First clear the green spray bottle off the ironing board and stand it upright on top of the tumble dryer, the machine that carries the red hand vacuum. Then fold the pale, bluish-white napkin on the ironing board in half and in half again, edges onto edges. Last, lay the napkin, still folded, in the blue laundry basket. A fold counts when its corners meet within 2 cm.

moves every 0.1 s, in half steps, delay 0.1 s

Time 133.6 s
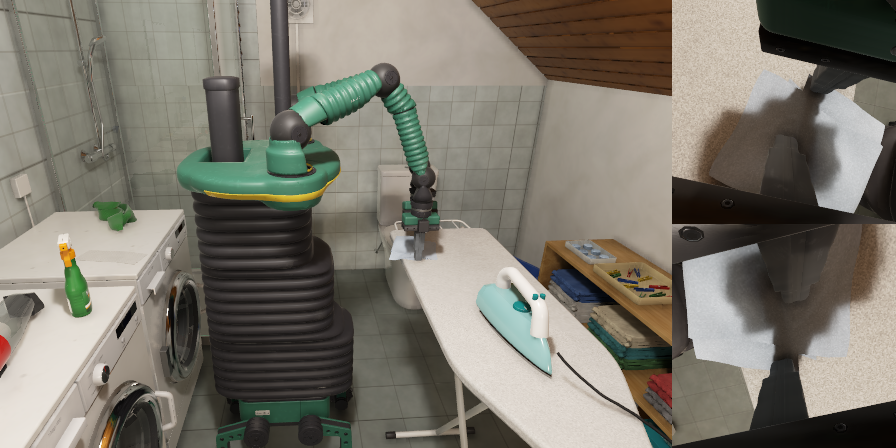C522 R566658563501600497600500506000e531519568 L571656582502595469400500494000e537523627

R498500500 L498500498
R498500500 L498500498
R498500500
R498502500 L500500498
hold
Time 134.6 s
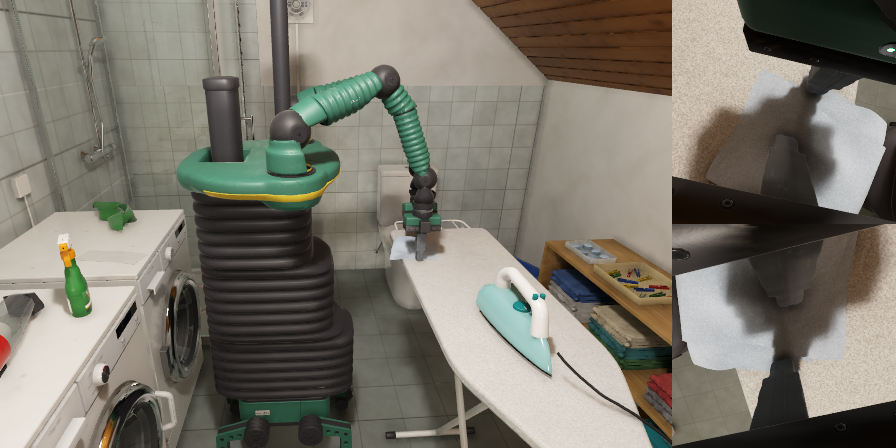C522 R568659563501600497600500506000e532521568 L571657582502595469400500494000e537525626

R516500499 L498500498
R512500501 L498500500
L498500500
hold
hold
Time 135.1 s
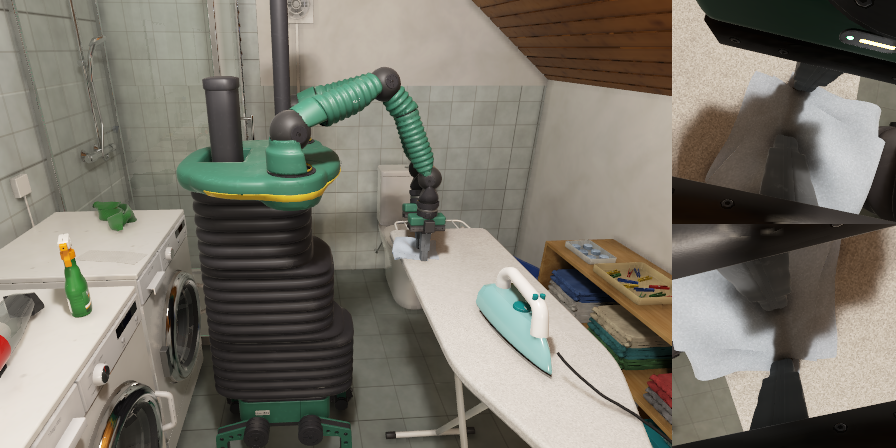C522 R571659563500600497600500507000e532522569 L571658582502595469400501494000e537525626

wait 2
R500484500
R500468500
R496454500502500500500
R492448499504500500500
R490446499508500501500e485458485
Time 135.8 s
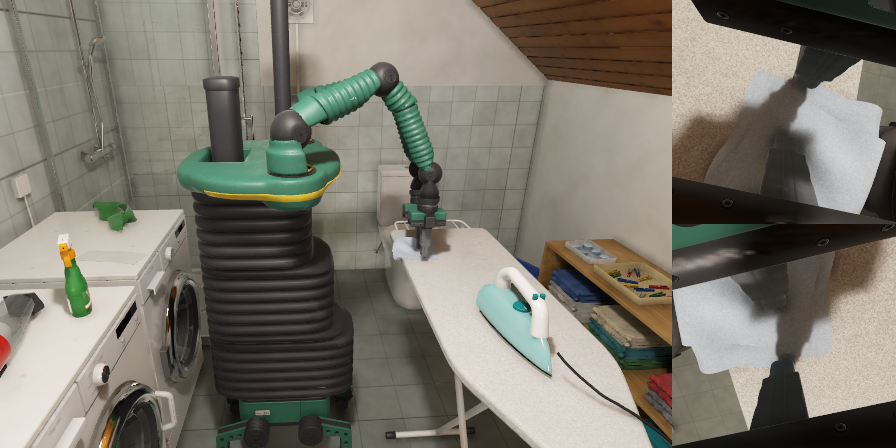C522 R571653563501600497600499507000e530517568 L571658582502595469400500494000e537525626

R488448501512500501500e490460475
R490458501512500503500
R492468501510500503500
R494482500
hold
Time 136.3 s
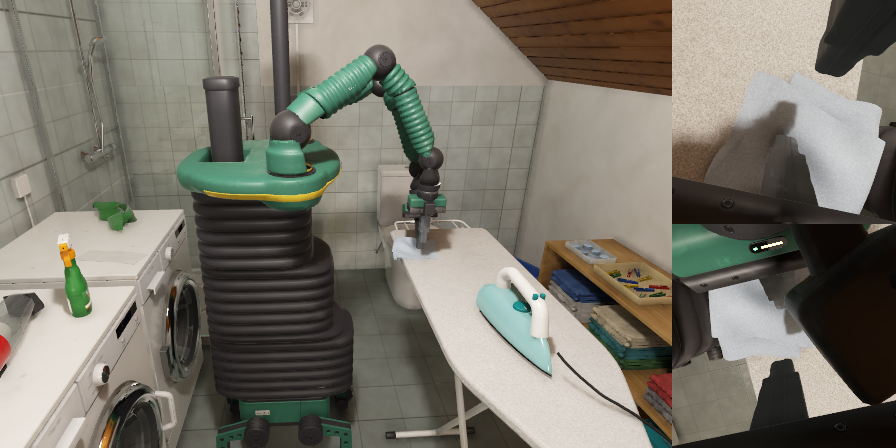C522 R569642564500600506600500506000e527507562 L571658582502595469400500494000e537525626

R498498500
hold
R498500502
R497508510506500500500
R497520518514500501500
R496534524520500501500
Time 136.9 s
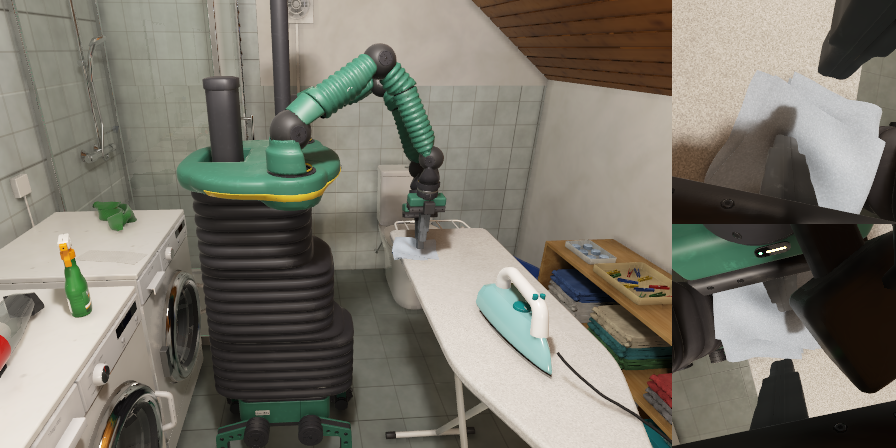C522 R568642565499600508600500506000e528507561 L571658582502595469400500494000e537525626

R496540528522500500500
R496540522518500499500
R497538514512500501500
R498534506
R498528502
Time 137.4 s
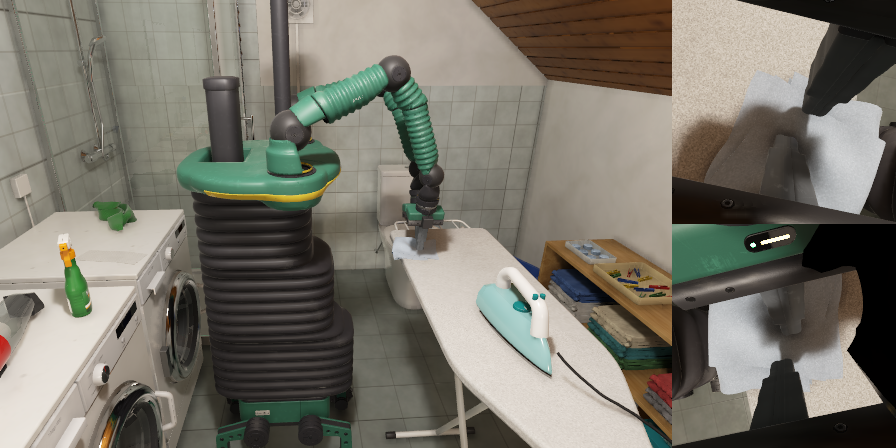C522 R568653570498597523600500507000e536515551 L571658582502595470400500494000e537525626

R498516500
hold
hold
hold
hold
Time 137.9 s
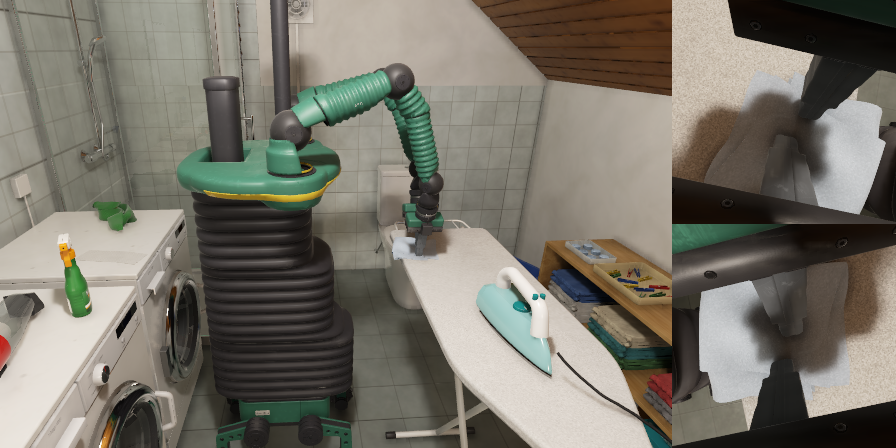C522 R568657570498597524600500507000e538519550 L571658582502595470400500494000e537525626

R498498500
R498500502 L498500500
R498502502
hold
R498500500
R498500500
R498502502
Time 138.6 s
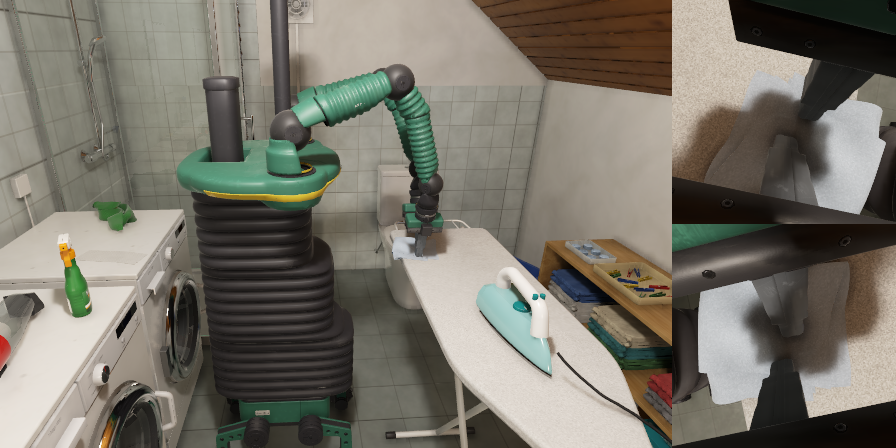C522 R568658571498597524600500507000e538519550 L571658582502595470400501494000e537525626

hold
R492502501 L494500498
R484502499 L488500497
R480500499500500500500 L484500499
R478500498 L482500499
R478502500 L480500499
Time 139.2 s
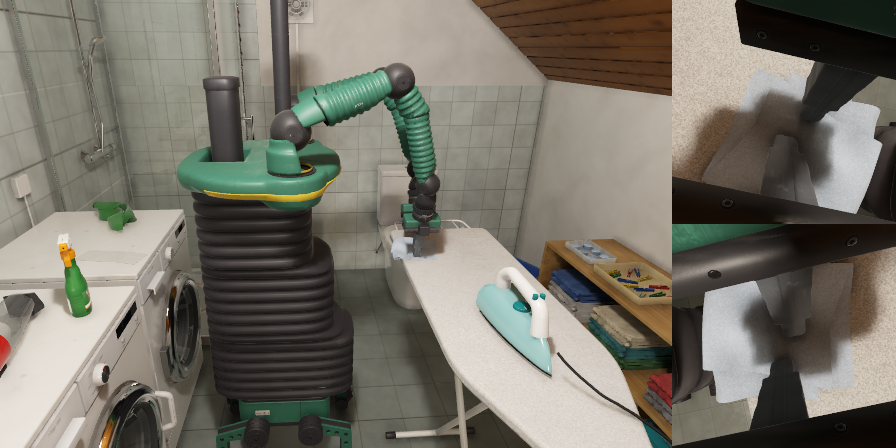C522 R566658571499597524600499507000e538519549 L570658581503595470400501494000e537525626

R480500499 L480500499
R478500498 L482500499
R480502501 L484500499
R480502501 L484500499
R480500499 L484500499
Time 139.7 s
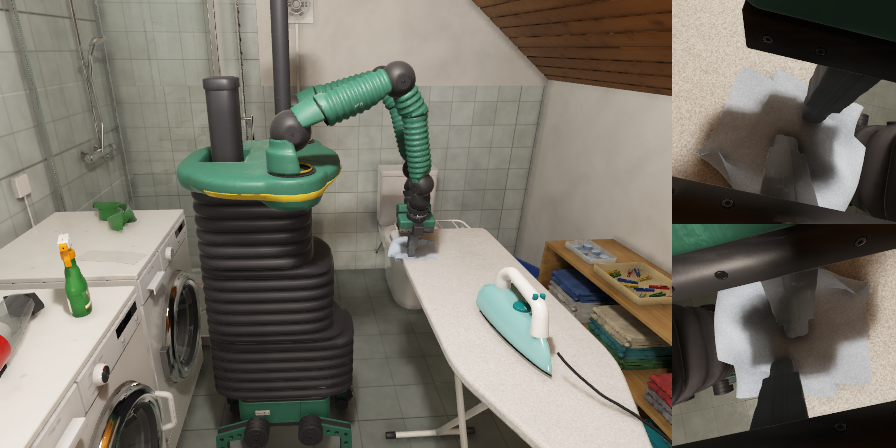C522 R561658570499597524600499507000e538517547 L566658581503595469400501494000e537523626

R486500499 L488500499
hold
hold
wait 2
R496482500
R496466500
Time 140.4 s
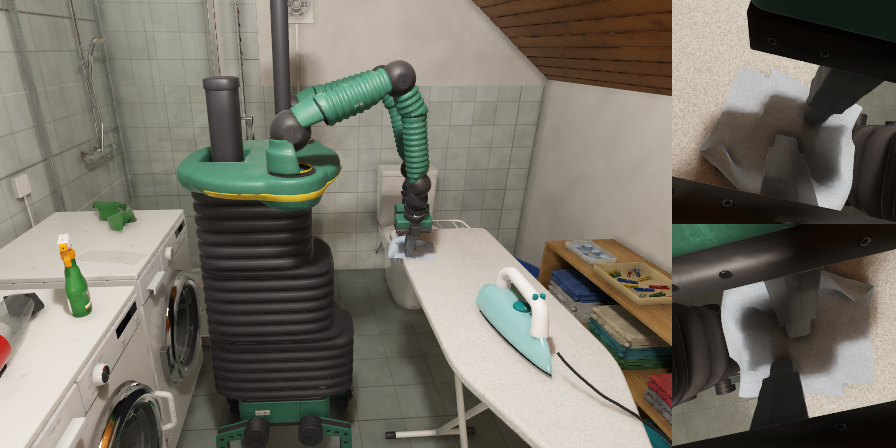C522 R559658570499597524600500506000e538517545 L564658581503595469400501494000e537523626

R502454494496500500500
R509450489492500501500
R515450483488500501500
R522452480484500499500
R519460481484500499500
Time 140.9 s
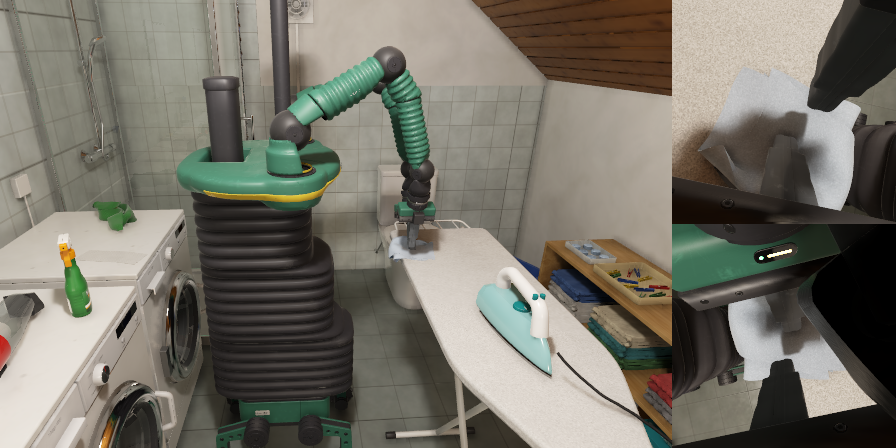C522 R562646567499598518600500506000e529506556 L564658581502595470400501494000e537523626

R513472485488500499500
R507486490
R502494496
hold
hold
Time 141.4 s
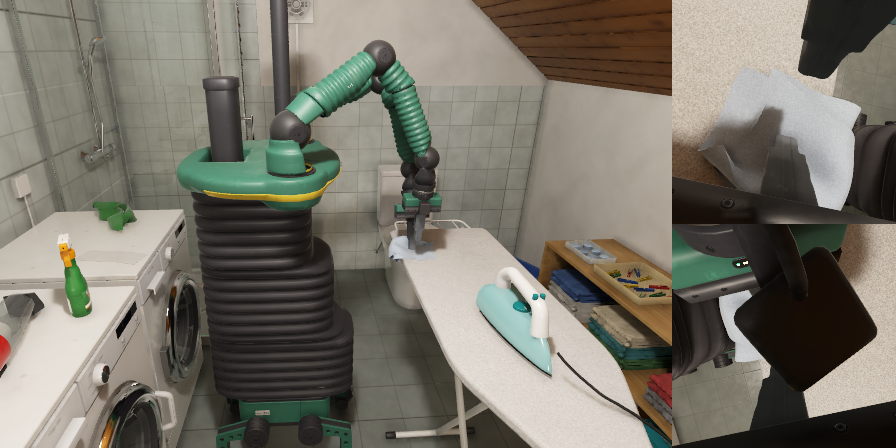C522 R565641564499599511600500506000e526505560 L564658581502595469400501494000e537523626

R506498500 L498482500
R514498499 L502466502
R520498499 L510456507502500500500
R522498500 L517454513506498500500
R524496502 L526454524510498503500
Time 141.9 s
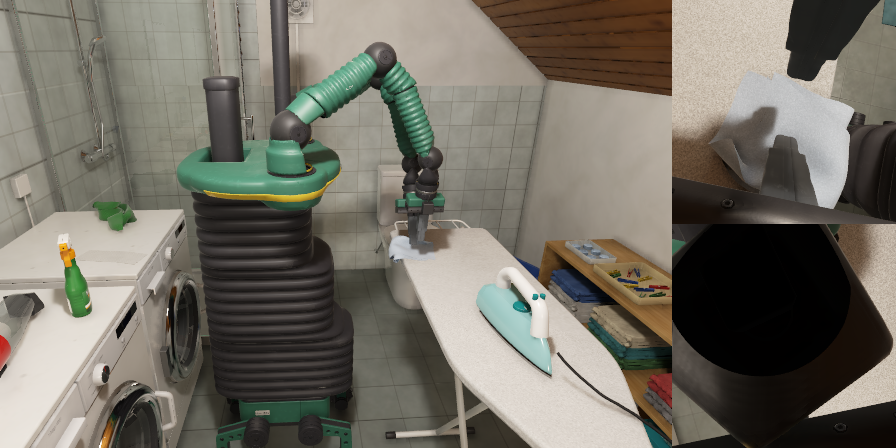C522 R568641564499599511600500506000e527506561 L565652582502595470400501494000e535518626

R526498502 L534456533514500503500
R524498500e510516499 L537458539516500501500
R520498499e510512497 L535460537516500501500
R516498499e508512501 L528468530512500501500
R514496499e506510500 L518476521510500501500
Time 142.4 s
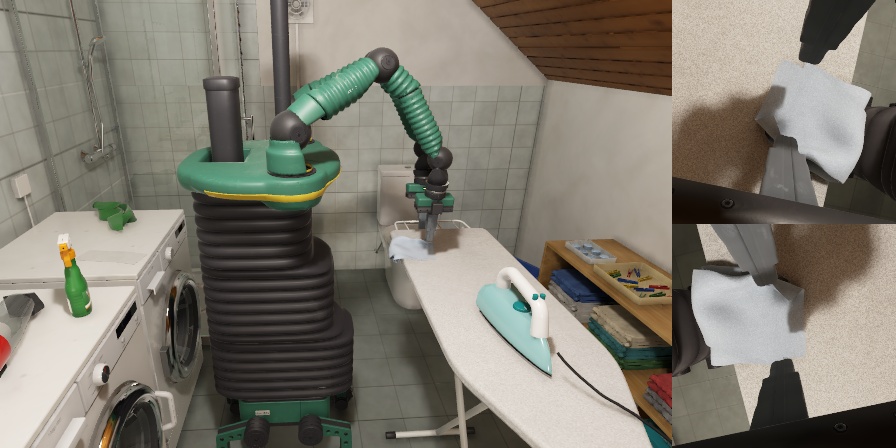C522 R575641565499599511600500506000e529510562 L575640591501598482400500493000e530510621

Re504508500 L509486513
hold
R498498502
hold
hold
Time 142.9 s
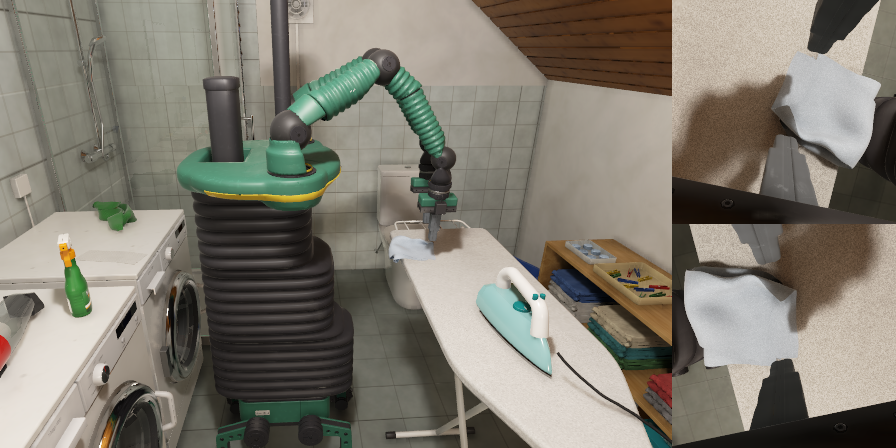C522 R577641565499599511600500506000e530511562 L577638593501599486400500493000e530510620

hold
hold
L496500500
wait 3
Re504502494
Re507500484
